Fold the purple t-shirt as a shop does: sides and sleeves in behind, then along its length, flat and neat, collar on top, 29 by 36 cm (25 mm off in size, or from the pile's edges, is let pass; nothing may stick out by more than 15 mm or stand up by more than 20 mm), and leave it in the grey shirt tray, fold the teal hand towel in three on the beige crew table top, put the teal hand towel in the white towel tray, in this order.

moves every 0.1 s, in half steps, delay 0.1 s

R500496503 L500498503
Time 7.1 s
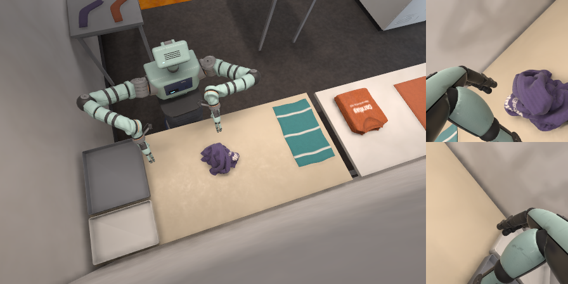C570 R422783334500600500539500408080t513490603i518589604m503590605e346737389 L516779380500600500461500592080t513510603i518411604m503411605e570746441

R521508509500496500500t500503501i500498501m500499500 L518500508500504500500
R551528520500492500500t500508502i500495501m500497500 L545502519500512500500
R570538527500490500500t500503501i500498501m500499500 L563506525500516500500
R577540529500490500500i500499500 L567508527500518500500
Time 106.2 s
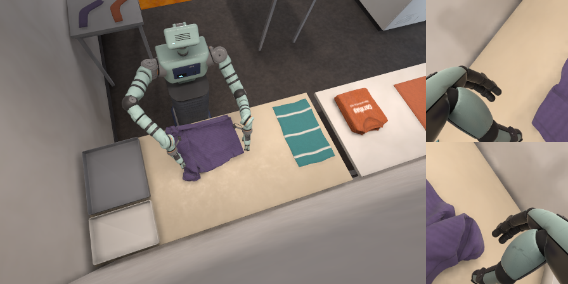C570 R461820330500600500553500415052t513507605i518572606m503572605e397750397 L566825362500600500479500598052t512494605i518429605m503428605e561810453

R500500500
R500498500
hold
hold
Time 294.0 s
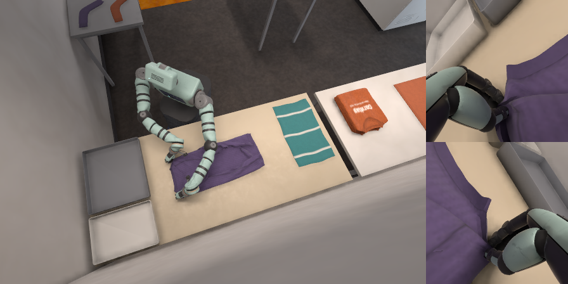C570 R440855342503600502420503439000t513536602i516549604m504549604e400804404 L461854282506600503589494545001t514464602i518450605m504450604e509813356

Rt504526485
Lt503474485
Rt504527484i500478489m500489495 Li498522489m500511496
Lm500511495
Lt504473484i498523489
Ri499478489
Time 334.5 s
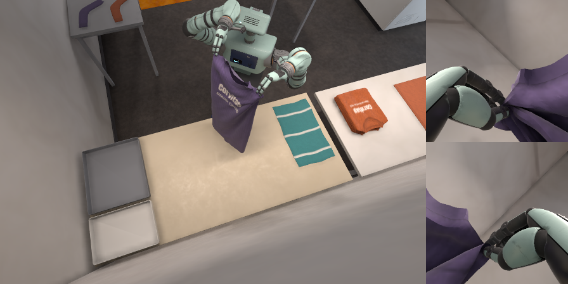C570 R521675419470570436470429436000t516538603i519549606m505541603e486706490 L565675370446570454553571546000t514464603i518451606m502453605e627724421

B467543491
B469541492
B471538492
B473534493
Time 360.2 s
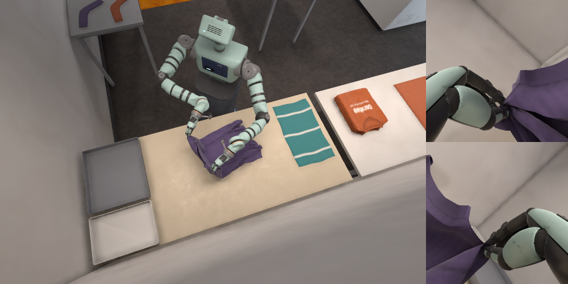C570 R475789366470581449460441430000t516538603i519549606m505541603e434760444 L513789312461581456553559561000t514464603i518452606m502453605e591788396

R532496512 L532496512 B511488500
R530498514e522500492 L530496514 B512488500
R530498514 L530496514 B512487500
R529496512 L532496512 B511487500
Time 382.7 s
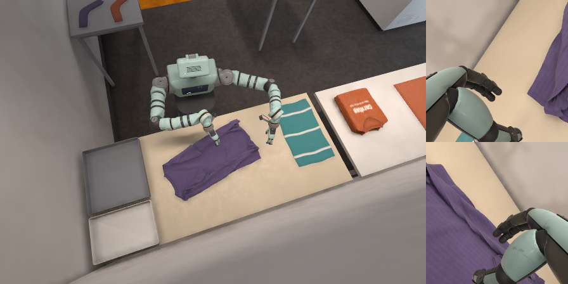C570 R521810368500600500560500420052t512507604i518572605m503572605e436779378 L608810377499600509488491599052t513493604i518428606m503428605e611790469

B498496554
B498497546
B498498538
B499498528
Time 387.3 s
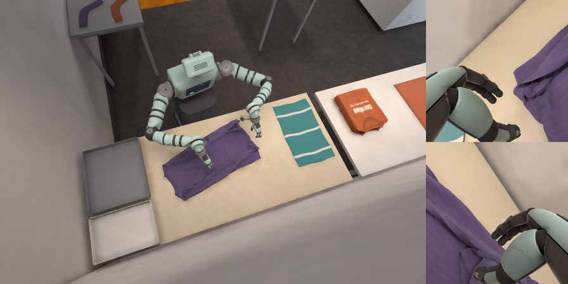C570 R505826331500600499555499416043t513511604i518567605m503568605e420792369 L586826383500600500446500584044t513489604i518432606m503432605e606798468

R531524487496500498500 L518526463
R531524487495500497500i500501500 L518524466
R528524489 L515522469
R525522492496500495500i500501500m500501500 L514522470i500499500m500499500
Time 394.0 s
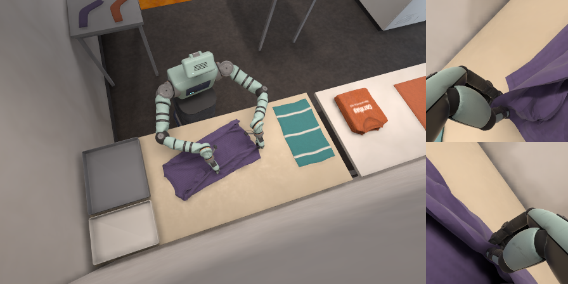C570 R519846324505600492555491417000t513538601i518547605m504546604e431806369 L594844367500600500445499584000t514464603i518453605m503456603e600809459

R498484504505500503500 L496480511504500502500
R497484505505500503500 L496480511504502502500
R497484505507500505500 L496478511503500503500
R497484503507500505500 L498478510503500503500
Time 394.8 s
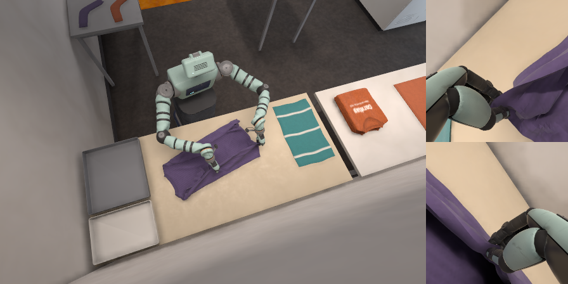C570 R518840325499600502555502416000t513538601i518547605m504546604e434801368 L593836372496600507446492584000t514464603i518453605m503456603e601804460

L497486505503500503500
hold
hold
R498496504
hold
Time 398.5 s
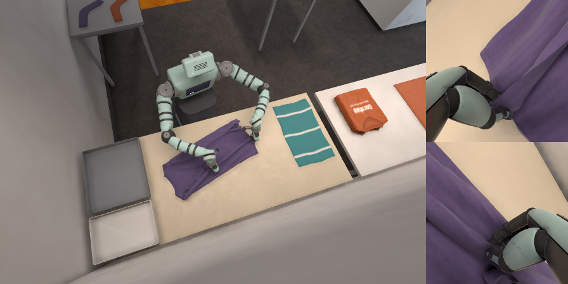C570 R515850328486597521553525419000t512538602i516548605m504546604e440803369 L585850385482594527448467579000t513465604i518453606m503457603e603807464

R497496505495500497500t501489503i501504500m500506501 L495496504493500495500t499508501i500495500m500491502
R497496505495500497500i503502500m500506501 L495496504492500497500t499506501i500498499m500495502
R497496505495500497500t500484502i502508500m500509501 L497498505492500497500t499512501i500492499m500491501
R495496507495500497500t500494500i501503500m500503500 L497498508493500495500t500505500i500496500m500497500
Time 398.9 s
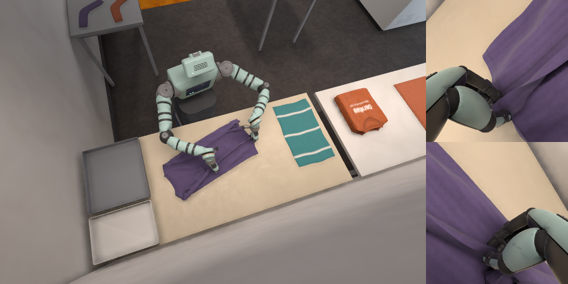C570 R515850329489598516554519418016t513525605i518553605m503554605e438804369 L585850386486597521447475581012t512473604i518449605m503448605e604808466

R494498508495500497500t500493500i500507500m500506500 L494496508492500494500t500508500i500492500m500493500
R494498508495500497500t500499500i500502500m500502500 L491496508492500494500t500502500i500497500m500498500
R494496508496500495500t500493500i500507500m500507500 L492498509493500495500t500507500i500493500m500493500
R494496508496500495500t500497500i500503500m500503500 L495498510493500495500t500503500i500497500m500497500
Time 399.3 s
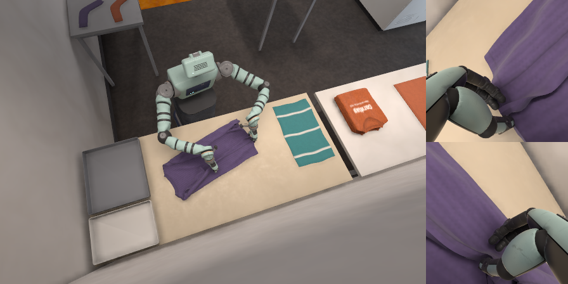C570 R514850330492599513554515417024t513521604i518558605m503558605e434804369 L583850387490598516446481582022t512478604i518443605m503443605e605808469

R495496510495500497500t500493500i500507500m500507500 L492496509492500497500t500508500i500493500m500493500
R493496511495500497500t500498500i500502500m500502500 L491496511492500497500t500503500i500498500m500498500
R492498509495500497500t500493500i500507500m500507500 L493498511493500495500t500507500i500493500m500493500
R493496511495500497500t500492500i500507500m500507500 L493496511493500495500t500508500i500492500m500492500
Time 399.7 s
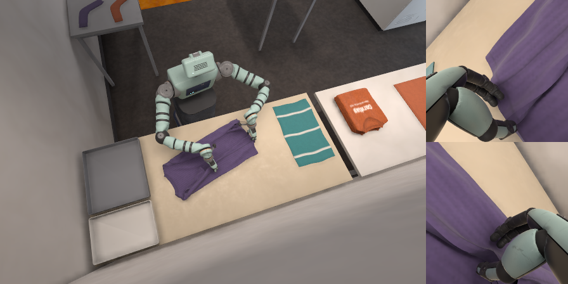C570 R513850332494599508555510417035t513516604i518563605m503563605e431805369 L582850389493599510446488583033t512484604i518438605m503438605e606809471

R492496512 L490496513495500497500
R489496515497500497500 L487496516496500498500
R489494518 L486494520497500497500
R488492520497500500500 L485492523497500497500
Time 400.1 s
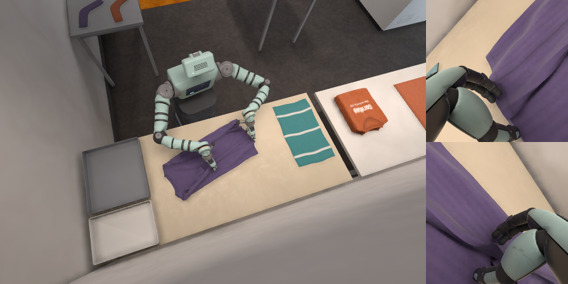C570 R511850335497600506555507417047t513509604i518569605m503569605e427805369 L580850392496600507446492584047t512491604i518431605m503431605e607809474

R487490522497500500500e484490500 L487490522496500498500
R486490520497500497500 L487490519496500498500
R484486519 L490488519497500497500
R484484519499500498500 L492484518497500497500
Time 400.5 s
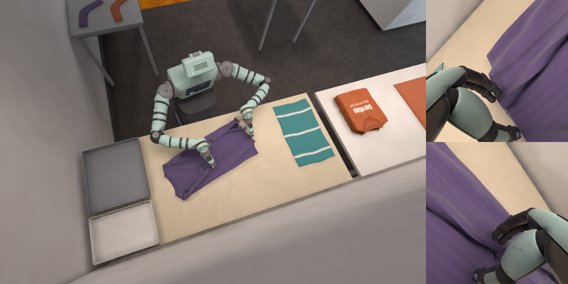C570 R508848339498600504555504416048t513509604i518569605m503569605e422803369 L578848396498600504445496584047t512491604i518430605m503430605e608807477

R486478517497500500500 L492478518
R486472517497500500500 L493472516499500498500
R483468517497500497500 L493468514496500498500
R483466517497500497500 L493464514
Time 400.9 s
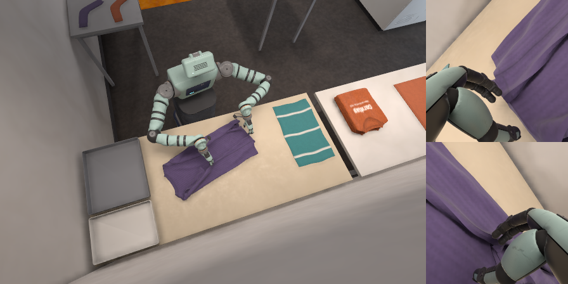C570 R505842343500600501555501416048t513509604i518569605m503569605e418800369 L576842400499600501445499584047t512491604i518430605m503430605e609804479

R482462518 L493460514499500498500
R482464516499500498500 L495464512499500498500
R489478509 L497478508499500498500
hold
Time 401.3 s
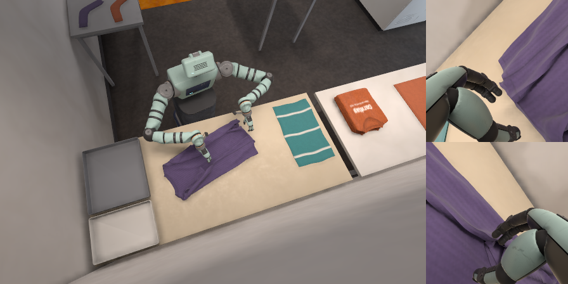C570 R502836345501600500555500416048t513509604i518569605m503569605e414796370 L575836402500600500445500584047t512491604i518430605m503430605e609800480

hold
hold
hold
B498500501
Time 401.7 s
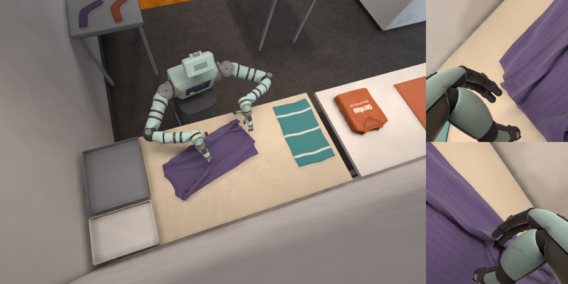C570 R502836345500600500555500416048t513509604i518569605m503569605e414796370 L575836401500600500445500584047t512491604i518430605m503430605e609800480

B490499501
B475497502
B461495503
R492486512497500500500 B453495503
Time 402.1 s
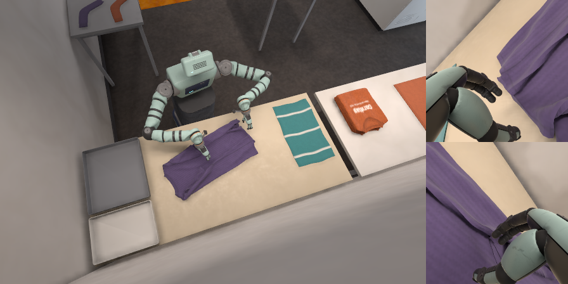C570 R496836356500600500555500417048t513509604i518569605m503569605e409796378 L569836413500600500445500583047t512491604i518430605m503430605e604799490

B452495503
L502500499 B458495503
R505506493 B471497503
B487499501
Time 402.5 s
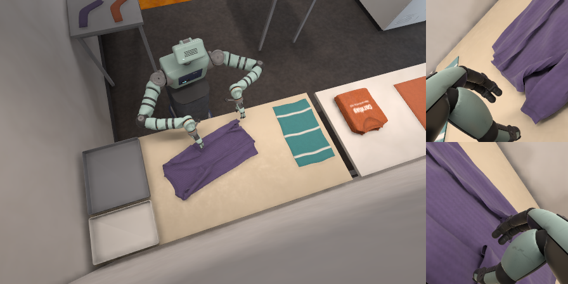C570 R488835371500600499556499417048t513509604i518569605m503569605e401796393 L560836428501600500444501583047t512491604i518430605m503430605e594800505

hold
hold
hold
hold
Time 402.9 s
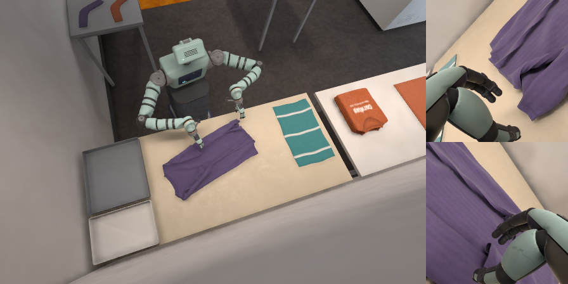C570 R489836369500600500556500417048t513509604i518569605m503569605e401796393 L561837427500600500444500583047t512491604i518430605m503430605e594800506

hold
hold
hold
hold
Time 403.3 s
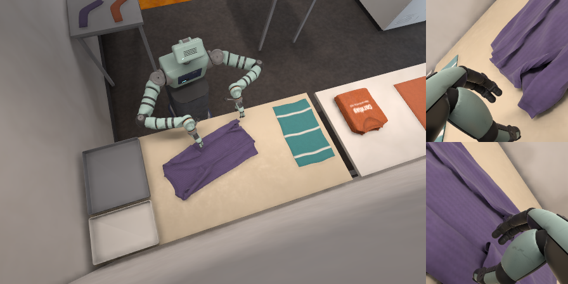C570 R489836370500600500556500417048t513509604i518569605m503569605e401796393 L561836427500600500444500583047t512491604i518430605m503430605e594800506

hold
R491490508 L497492505
R485486513 L494488505
R483484514 L494486505
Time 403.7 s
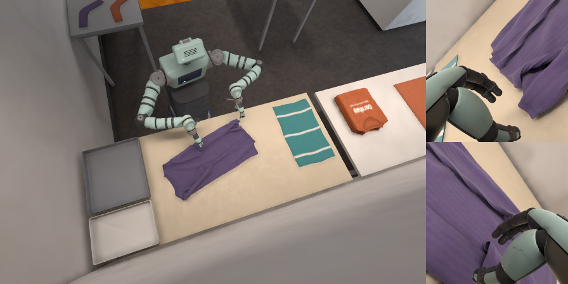C570 R487835371500600500556500417048t513509604i518569605m503569605e399795393 L561835428500600500444500583047t512491604i518430605m503430605e594799506

R485484513 L495488504
R486484515 L495488504
R485484513500502500500 L494488505500502500500
R485484513 L495486507
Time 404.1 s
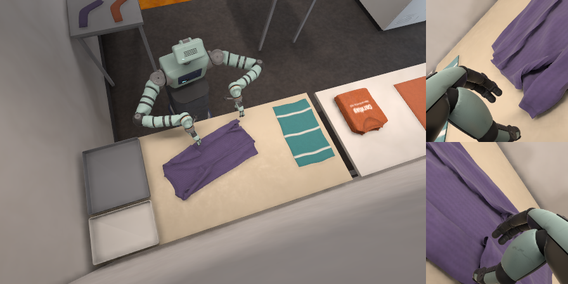C570 R484832373500600500555499417048t513509604i518569605m503569605e396793394 L560833428500600500445500583047t512491604i518430605m503430605e594798506

R483484514 L497486505
R483484514 L495488504
R486484515 L494488505
R485484513 L494488505
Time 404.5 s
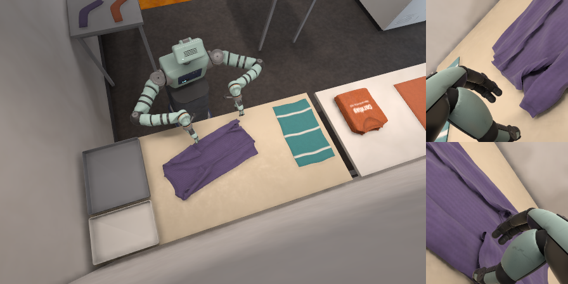C570 R481829376500600500555499417048t513509604i518569605m503569605e393791395 L559831429500600500445500583047t512491604i518430605m503430605e594796506

R486484512 L495488504
R491488508
hold
L500496503
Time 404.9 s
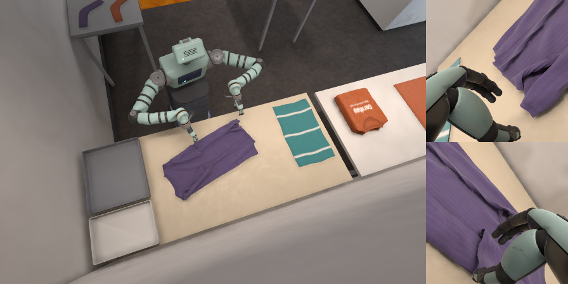C570 R479827377500600500555500417048t513509604i518569605m503569605e391789396 L559830429500600500445500583047t512491604i518430605m503430605e594795506

hold
R503500500 L500498500t501500500i500501500
R518508490501502502500 L502508490503502503500
R536518480504502502500 L508518482504502505500t500498500
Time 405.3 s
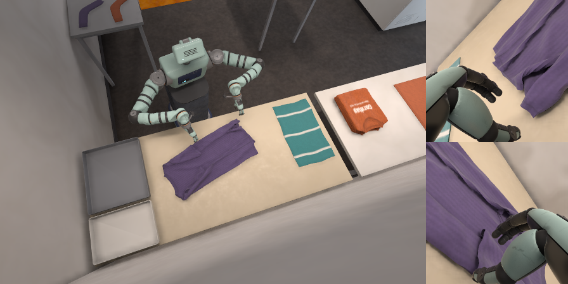C570 R481828376500600500555500416048t513509604i518569605m503569605e393790395 L559831429499600501445499584047t513491604i518431605m503430605e594796506

R543524476504500502500 L513520478505500503500t500499500m500501500
R539524477503500503500t500501500 L510520478505500503500t500498500i500502500m500502500
R533524480503500503500 L510520481505500503500t500495500i500504500
R531522481 L508520485505500503500t500498500i500502500m500502500
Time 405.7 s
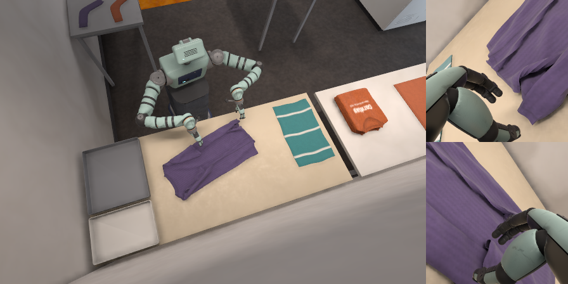C570 R490834371497600504554505416047t513509604i518569605m503569605e403794393 L562836423496600506446493584043t513488604i518433605m503432605e593800502

R528522484503500500500 L507520486505500503500t500495500i500503500m500502500
R524522488504500502500i500499500m500499500 L505518488505500503500t501490499i500506500m500504499
R518522490 L505518490505500503500t500499500i500501500m500501500
R512522492501500502500 L503518492505500503500t500503500m500501500
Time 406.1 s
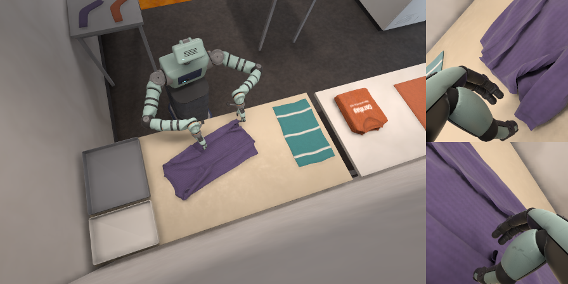C570 R495840368496600506554508416046t513510604i518569605m503569605e410798392 L563841421493599511446488583032t513481604i518438605m503435605e592803500

R509522495 L502518496503498503500
R506520498 L502520499503500503500
R503520497500500500500 L502520499504500502500t500501500
R504520499 L500518497504500502500t500499500
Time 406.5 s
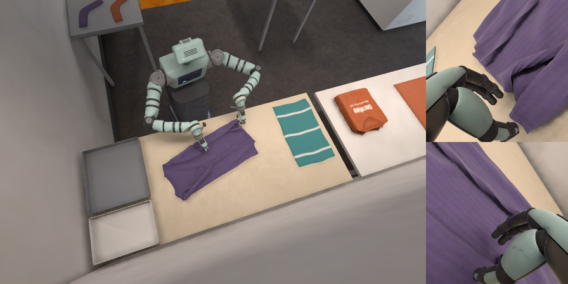C570 R497846366495600507554509417046t513510604i518569605m503569605e412801392 L564847420491599514446483582038t513486604i518435605m503435605e591805499

R503520500503500500500 L500518497t500500501
R502520499 L500518500503500503500t500499500
R500520500 L498518501m500501500
R498518501 L500516500504500502500
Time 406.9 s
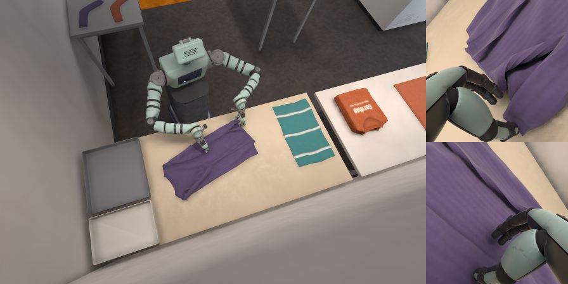C570 R498851366494599509554510417046t513510604i518569605m503569605e413804392 L564851419489598516446481582037t513485604i518435605m503435605e591808498

R498510501 L500508500
Lt500501500
hold
hold
hold
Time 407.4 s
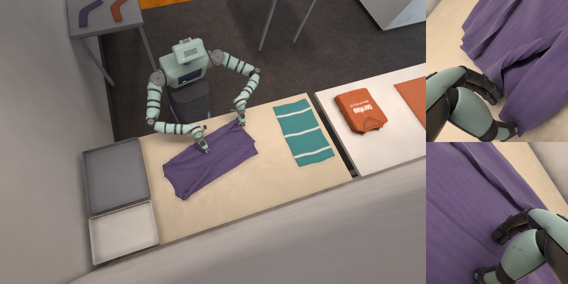C570 R498852366495599509554510417046t513510604i518569605m503569605e413805392 L564853419489598518447479582037t513486604i518435605m503436605e591809498

hold
L497496500
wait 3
Rt500503500i500498500m500499500 L497496503t500496500i500502500m500501500
R498498501t501512499i500493500m500496500 Lt501484497i499510499m500505499
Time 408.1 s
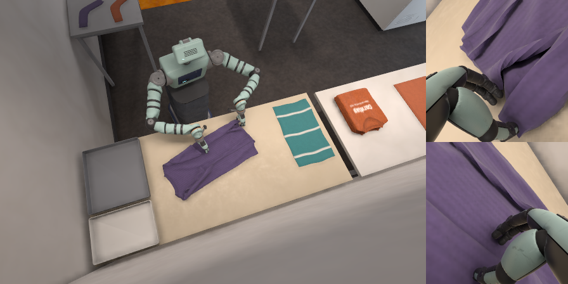C570 R498852366495599509554510417045t513510604i518568605m503568605e413805392 L564853419489598518447479582037t513485604i518436605m503436605e591809498

Rt500505500i500495500m500495500 L497496503t502472492i499518496m500510498
R498498501t500511498i500493499m500495499 Lt503468487i499522493m500513496
Rt499498500i500499500m500498500 L497496503t499510502i500495501m500499501
Rt500505500i500496500m500498500 Lt498519506m500496502
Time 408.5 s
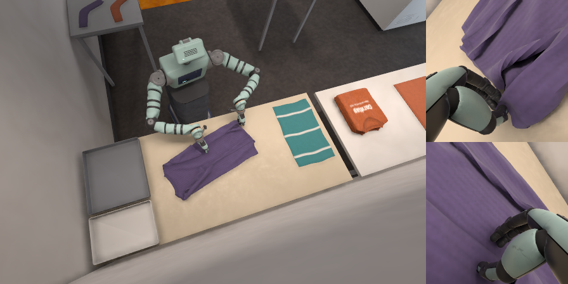C570 R498853366495599509554510417030t513520604i518561605m503563605e413805392 L564852419489598518447479582002t514463599i517450602m503446603e591809498

Rt501513497i500491498m500495499 Lt498522506i501489503
R498498501t500502500i500497500m500496500 Lt499506502i501499501m500501501
Rt500502500i500498500m500498500 L497498503t501493499i500503500m500501500
Rt500507498i500495499m500497499 Lt501496500i500501500m500502500
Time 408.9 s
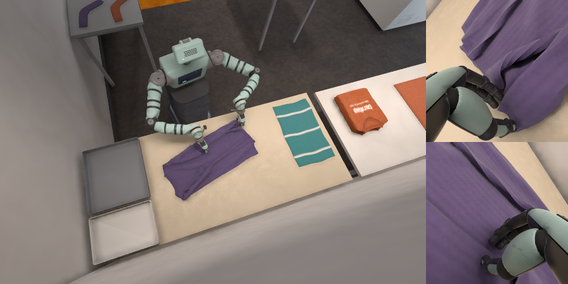C570 R498853366495599509554510417021t513524603i518557605m503559605e413805392 L564852419489598518447479582024t512479604i518442605m503443605e591809498

Rt500497501i500501501m500500501 Li500501500m500501500
Rt500497502i500501501m500499501 L498496501t500500501i500502500m500502500
Rt500497502i500502501m500501501 Lt500494499i500504500
Rt501509498i500494498m500497499 Lt502481494i500512497m500506498
